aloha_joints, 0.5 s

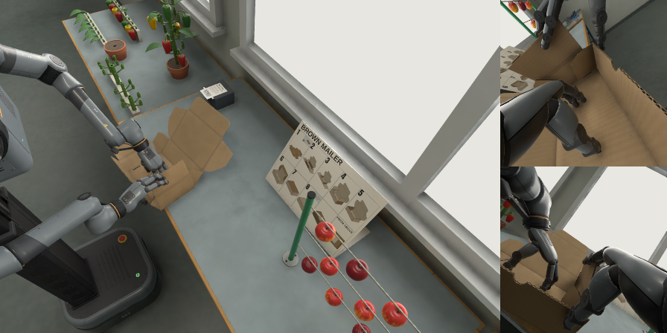R joints -39 26 -29 121 71 13 -61, 374 -142 906, 64 21 -74, 73 14 67, 96, tips 17 -13 122, 29 106 123, 6 109 124, -18 107 121. L joints 35 37 -84 94 38 -26 6, 419 -22 818, 1 -1 -100, -30 95 -1, 79, tips 17 2 123, 28 -92 125, 6 -93 124, -17 -93 121. Torso joints 827. Base. Camera 325 -861 1895, 34 50 -80, 84 -54 2
[0.613, 0.637, -1.471, 1.638, 0.657, -0.460, 0.097, 0.82, 0.017, 0.002, 0.123, 0.028, -0.092, 0.125, 0.006, -0.093, 0.124, -0.017, -0.093, 0.121, -0.680, 0.461, -0.502, 2.106, 1.245, 0.219, -1.065, 1.00, 0.017, -0.013, 0.122, 0.029, 0.106, 0.123, 0.006, 0.109, 0.124, -0.018, 0.107, 0.121, 0.827, 0.000, 0.000, 0.000]

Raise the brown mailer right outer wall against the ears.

[0.612, 0.631, -1.486, 1.609, 0.682, -0.435, 0.080, 0.82, 0.018, 0.002, 0.124, 0.028, -0.092, 0.125, 0.006, -0.094, 0.125, -0.016, -0.093, 0.121, -0.692, 0.103, -0.283, 2.114, 0.870, -0.454, -0.875, 0.97, 0.017, -0.013, 0.122, 0.029, 0.107, 0.123, 0.006, 0.105, 0.125, -0.018, 0.107, 0.121, 0.825, 0.000, 0.000, 0.000]
